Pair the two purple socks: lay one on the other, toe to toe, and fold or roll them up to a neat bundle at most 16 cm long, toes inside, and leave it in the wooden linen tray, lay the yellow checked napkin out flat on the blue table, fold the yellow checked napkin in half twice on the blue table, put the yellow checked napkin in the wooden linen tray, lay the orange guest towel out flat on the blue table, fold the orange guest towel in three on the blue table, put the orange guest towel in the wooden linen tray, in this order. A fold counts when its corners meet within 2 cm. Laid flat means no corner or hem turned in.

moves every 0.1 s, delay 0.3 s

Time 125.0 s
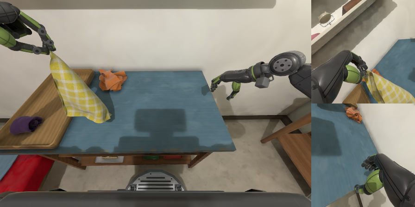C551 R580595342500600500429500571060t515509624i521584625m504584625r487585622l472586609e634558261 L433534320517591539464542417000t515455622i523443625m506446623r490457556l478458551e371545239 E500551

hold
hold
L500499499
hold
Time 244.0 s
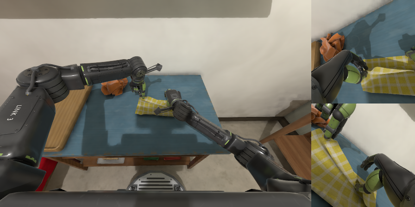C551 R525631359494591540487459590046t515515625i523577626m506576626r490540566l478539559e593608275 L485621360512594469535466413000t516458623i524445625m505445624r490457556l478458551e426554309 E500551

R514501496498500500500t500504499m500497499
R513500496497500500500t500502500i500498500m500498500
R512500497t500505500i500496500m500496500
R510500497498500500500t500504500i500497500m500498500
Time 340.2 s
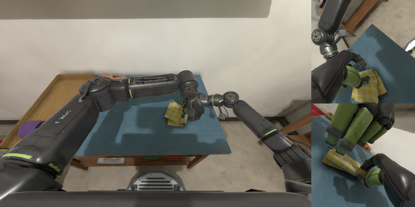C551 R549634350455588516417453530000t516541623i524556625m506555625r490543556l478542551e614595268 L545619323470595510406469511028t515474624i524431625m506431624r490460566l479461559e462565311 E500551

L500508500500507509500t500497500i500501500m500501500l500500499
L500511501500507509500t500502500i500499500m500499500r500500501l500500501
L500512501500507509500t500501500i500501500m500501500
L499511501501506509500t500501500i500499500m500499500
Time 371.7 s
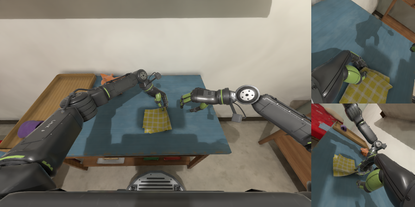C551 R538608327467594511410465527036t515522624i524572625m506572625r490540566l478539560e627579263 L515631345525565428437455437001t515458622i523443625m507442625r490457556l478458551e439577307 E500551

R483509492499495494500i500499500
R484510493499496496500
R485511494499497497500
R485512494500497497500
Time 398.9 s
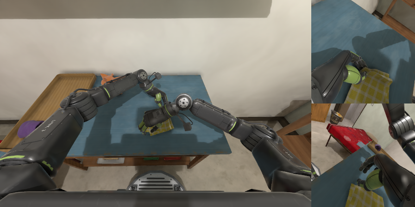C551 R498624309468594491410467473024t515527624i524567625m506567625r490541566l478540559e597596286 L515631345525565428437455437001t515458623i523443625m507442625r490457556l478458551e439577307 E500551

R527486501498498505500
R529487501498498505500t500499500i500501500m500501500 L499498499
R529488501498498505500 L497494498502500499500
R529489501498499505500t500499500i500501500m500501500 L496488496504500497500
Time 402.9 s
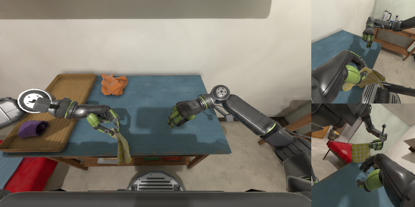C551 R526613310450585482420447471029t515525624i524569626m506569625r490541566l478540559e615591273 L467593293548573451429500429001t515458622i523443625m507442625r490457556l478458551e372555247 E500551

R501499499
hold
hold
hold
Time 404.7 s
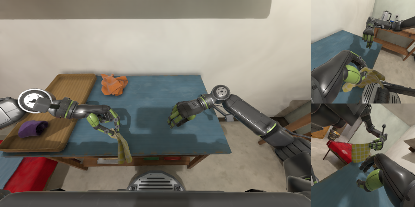C551 R526612310450585482420447471029t515525624i524569626m506569625r490541566l478540559e615591273 L467593293548573451429500429001t515458622i523443625m507442625r490457556l478458551e372555247 E500551

R503499499501503498500 L481501477500496500500
R504500500500503499500 L481502477500496500500e502475463
R503500500500503499500 L482502479499496500500
R503499500500503498500 L486502484500496500500
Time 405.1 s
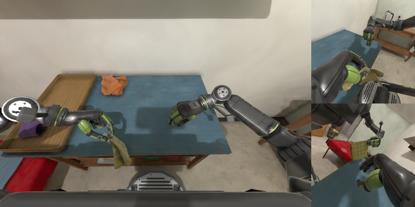C551 R527613311452586484418450474029t515525624i524569626m506569625r490541566l478540559e617590272 L460593285551573455434500425001t515458622i524443625m507442625r490457556l478458551e371545234 E500551

R504499501500502498500 L491503488500497500500
R504500501501502498500 L495507493
R504500502501503498500 L498512497
R504500502500503498500 L499516499
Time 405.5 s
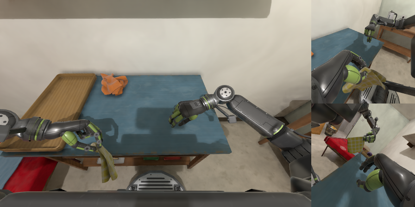C551 R529612311454588486415452477029t515525624i524569626m506569625r490541566l478540559e618589271 L454595278554573458438500421001t515458622i524443625m507442625r490457556l478458551e373537222 E500551

R504500501500503498500 L499519500
R504500501500503498500 L500519500
R504500501500503498500 L501516500
R505500501 L503512503499499501500
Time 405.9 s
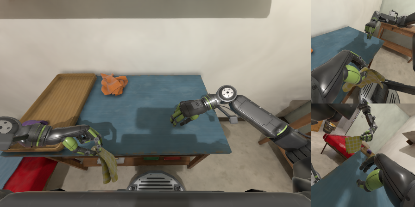C551 R530613312456589489413455481029t515525624i524569626m506569625r490541566l478540559e620587269 L453602277554573458438500422001t515458622i524443625m507442625r490457556l478458551e372538223 E500551

R505500501500502499500 L506508507498499502500
R505500502500503498500 L511505512498500502500
R504499502501503498500 L515504517498500502500
R504499501501503498500 L517505521498500502500
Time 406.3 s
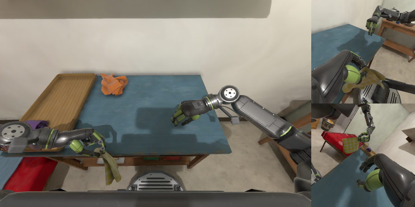C551 R532613313458590490411457484029t515525624i524569626m506569625r490541566l478540559e621586268 L454607279553573457439498421001t515458622i524443625m507442625r490457556l478458551e371541228 E500551

R505500501500503498500 L518505523498500502500
R505500501500503498500 L518504523498500502500
R505500501500503498500 L518504522498500502500
R505500501 L518507521497500503500
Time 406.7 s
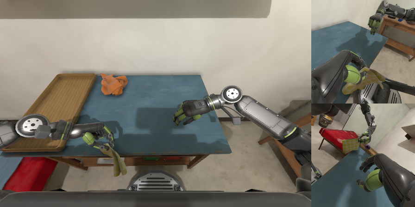C551 R534613313461592493409460488029t515525624i524569626m506569625r490541566l478540559e623585267 L462610288551572453438493422001t515458622i524443625m507442625r490457556l478458551e371551239 E500551

R504500502501502499500 L517509520496500504500
R504500502501503498500 L516510520496500504500
R505500501500503498500 L516510520496499504500e513515531
R505500500500503498500 L516511520495499504500
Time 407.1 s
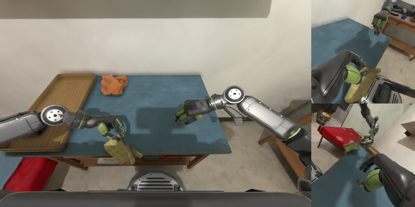C551 R536613314462593495408462491029t515525624i524569626m506569625r490541566l478540559e624584266 L469613298547572449439486422001t515458622i524443625m507442625r490457556l478458551e374562253 E500551

R504499500501503498500 L516510520495500504500
R504499500501503498500 L517510520496500504500
R504499501500503498500 L517510521496500504500
R504500500500503498500 L517509521496500504500
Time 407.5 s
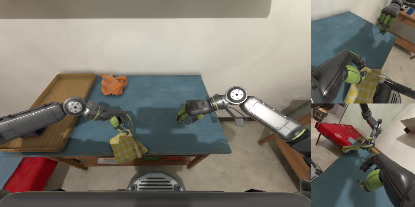C551 R538614315465594497407465495029t515525624i524569626m506569625r490541566l478540559e625582264 L475617305544570445440478423001t515458622i524443625m507442625r490457556l478458551e380569266 E500551

R503500500500502498500 L517509521497500503500
R503499500500502498500 L518509522497500503500
R503499500501503498500 L519509523497500503500
R503499500501503499500 L519509523498500503500
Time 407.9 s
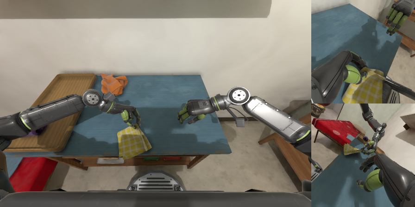C551 R539614315468595498405468499029t515525624i524569626m506569625r490541566l478540559e626581263 L483623316540569440441469425001t515458622i523443625m507442625r490457556l478458551e389575278 E500551

R503499500500503499500 L519509523498500503500
R502499500500503498500 L518509522497499503500
R502499500501503498500 L518508522497499502500
R502499500501502498500 L516507520497500502500
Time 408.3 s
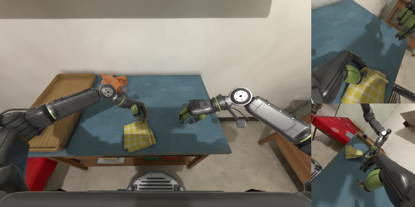C551 R541614316470595500405470503029t515525624i524569626m506569625r490541566l478540559e627579262 L491627326537568436442463427001t515458622i523443625m507442625r490457556l478458551e400578289 E500551

R501499500500502498500 L515506517497500503500
R501499500500503498500 L512505514498500503500
R501499499500503498500 L509504511498500503500
L505502506
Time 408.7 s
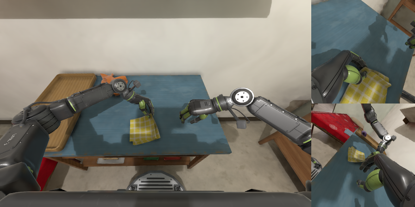C551 R542614316473596501404473506029t515525624i524569626m506569625r490541566l478540559e628578262 L498630335534565433444457429001t515458622i523443625m507442625r490457556l478458551e412580296 E500551

R499499499
hold
hold
hold
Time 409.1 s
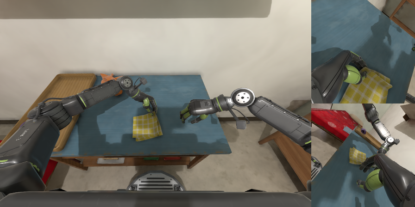C551 R542614316474597502404474508029t515525624i524569626m506569625r490541566l478540559e628577261 L500631337533565432445454430001t515458622i523443625m507442625r490457556l478458551e417580299 E500551

hold
R499499499
R498499499
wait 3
Lt502487495i499508497m499508496r500500501l500501501
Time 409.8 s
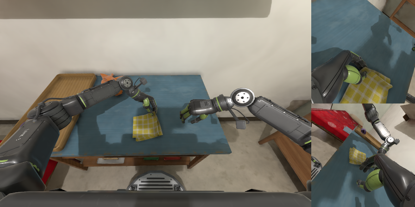C551 R542614316474597502404474508029t515525624i524569626m506569625r490541566l478540559e628578261 L500631337533565432445455430001t515458622i524443625m507442625r490457556l478458551e417580299 E500551

Lt501496499i499503499m499503498r500501502l501502503
L499500500t500506501i500498500m500498499r500501505l501502506
Lt500509502i500496501m500496500r500502505l501502507
Lt500509502i500496501m500496501
L500499499t500507501i500496501m500496501r500500502
L502499501501500499500r500500502l500500501e501498501
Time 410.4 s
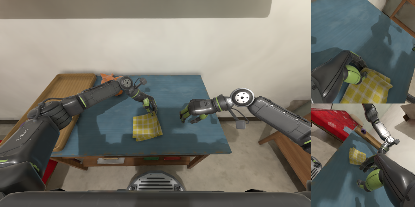C551 R542614316474597502404474508029t515525624i524569626m506569625r490541566l478540559e628578261 L500632337533565432445455430010t515465624i524440625m506440625r490459561l479461558e417580299 E500551

L504498504502500498500t500503500i500497500m500497500r500500502
L505497508503500497500r500500502
L507497509504500497500t500503500i500497500m500497500r500500502
L506497508504500497500
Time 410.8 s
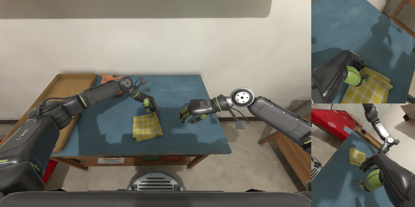C551 R542614316474597502404474508029t515525624i524569626m506569625r490541566l478540559e628578261 L501631339534566433444457429019t515470625i523436626m506436625r490459564l478461559e417580300 E500551

L504496506504499498500t500503500i500497500m500498500r500501501
L502491502507499499500r500501501
R498499499 L500485498510498501500t500502500i500498500m500498500
R494500498500499500500 L498480496512497501500
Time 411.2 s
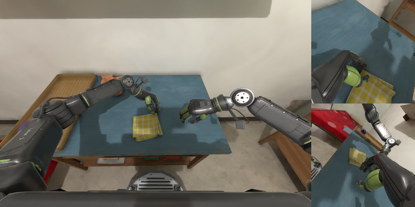C551 R542614316474597502404474508029t515525624i524569626m506569625r490541566l478540559e628578261 L504631342537568436443462427024t515473625i524434626m506434625r490459565l479461559e419580300 E500551

R488501498501497500500 L498477496513498501500t500502500i500498500m500498500
R484502498501496499500 L498480496512498501500
R482502499500496499500 L497485496512497502500t500502500m500499500
R480502499500496500500 L495491496511495504500m500499500e487488497
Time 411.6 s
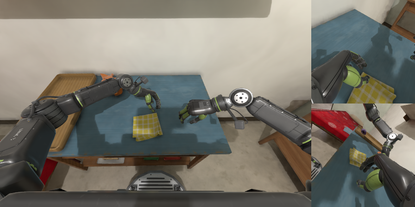C551 R539615316474597502404474506029t515525624i524569626m506569625r490541566l478540559e627579263 L504623342537578450446475420028t515474625i524432626m506432625r490460566l479461559e412576299 E500551

R478503498500496500500e488507515 L494496495511493506500i500499500m500499500
R476504497500496499500 L490498495511492507500
R475503498500497500500 L486499495511491508500t500501500m500499500
R474504497500497500500 L482500495510491508500
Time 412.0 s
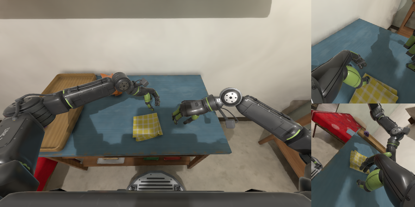C551 R531617316475597500403475500029t515525624i524569626m506569625r490541566l478540559e622583269 L502620341535588467453486413031t515476624i524430626m506430625r490460566l479461559e407572297 E500551

R475503498500496500500 L480499495511491508500i500499500m500499500
R475503498500496500500 L478499495511491508500
R475504498501496500500 L477500495511491508500t500501500m500499500
R476504497501496499500 L477501495511491508500
